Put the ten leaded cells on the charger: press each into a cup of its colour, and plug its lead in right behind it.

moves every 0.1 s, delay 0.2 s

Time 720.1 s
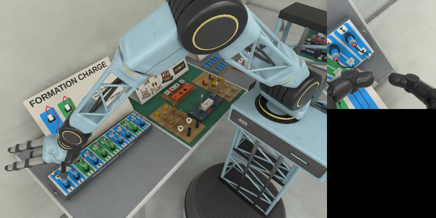C545 R402688373445583509420450466023t500476657i530625657m500522661r470625657e518545359

R495506502507485492500
R495506504507485493500
R495507504508485493500
R496508503508485493500
R496509503508484493500
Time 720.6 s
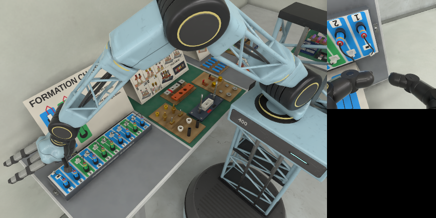C545 R400692375454589508428468438023t500476657i530625657m500522661r470625657e512548363

R495508504508484493500
R495508503508485493500
R495508503508485493500
R495508503507486494500
R496506503505489495500
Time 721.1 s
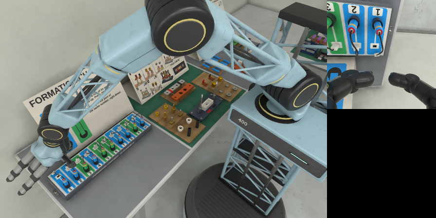C545 R398697377464593510446489416023t500476657i530625657m500522661r470625657e507553367

R498504502504493497500
R499501501502497498500
R500500500
R500500500500500500500
hold
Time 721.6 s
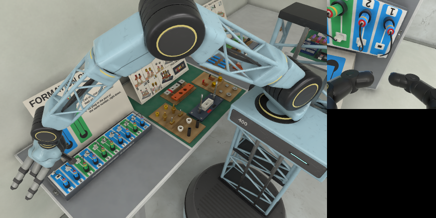C545 R397699378468594512456497410023t500476657i530625657m500522661r470625657e504556368

R500501500
R499504501501499502500
R499509501501499503500
R500515501502498505500
R499519501503497507500
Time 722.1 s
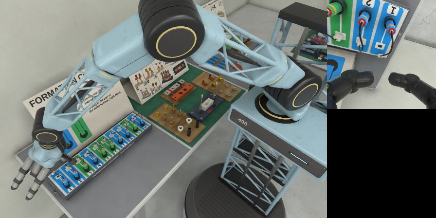C545 R396701378466593512457496410023t500476657i530625657m500522661r470625657e504557367

R500520500503498508500
R500519499503499508500
R500514500503499506500
R500509499502499504500
R500503500
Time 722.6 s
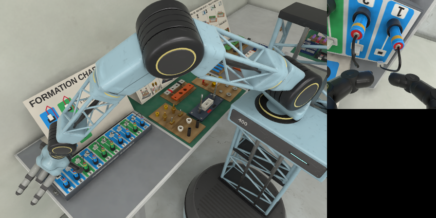C545 R396710378455588516461496408023t500476657i530625657m500522661r470625657e504563359

hold
hold
hold
R500503500500500501500t500503500m500496499
R499505500501500502500t500505500m500495499
R499506500
